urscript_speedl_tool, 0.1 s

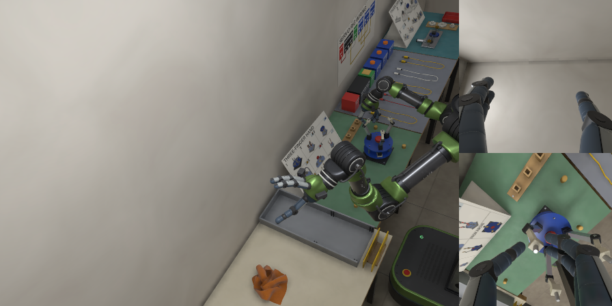R 447 1554 1555, 0 100 0, 98 0 19, 31, tips 0 -25 145, 12 24 147, -12 24 147. L -45 926 654, -92 -12 -37, -7 98 -17, 126, tips 0 75 145, 12 -74 147, -12 -74 146. Base. Camera 2592, -15 72 68, 98 20 0

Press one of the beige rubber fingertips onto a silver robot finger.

speedl(in_tool([-0.088, -0.058, -0.125, -0.01, -0.01, -0.09]), a=5) # right
rq_move(191) # right
set_thumb([0.000, 0.000, 0.000]) # right
set_index([0.000, 0.000, 0.000]) # right
set_middle([0.000, 0.000, 0.000]) # right
speedl(in_tool([0.000, 0.000, 0.000, 0.00, 0.00, 0.00]), a=5) # left
rq_move(0) # left
set_thumb([0.000, 0.000, 0.000]) # left
set_index([0.000, 0.000, 0.000]) # left
set_middle([0.000, 0.000, 0.000]) # left
set_base([0.000, 0.000, 0.00])
